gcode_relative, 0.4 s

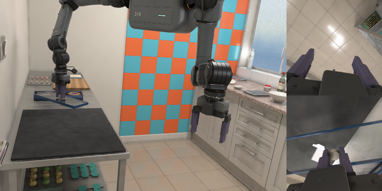R 218 -470 106, 0 0 -100, 13 -99 0, 24. L 274 421 190, 0 0 -100, 0 -100 0, 94. Base. Camera 1080 726 524, -78 -57 -26, -61 79 9

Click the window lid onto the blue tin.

T1 G91 G1 X-49.7 Y-49.1 Z3.0 A0.1 B-0.1 C12.0 S0.3
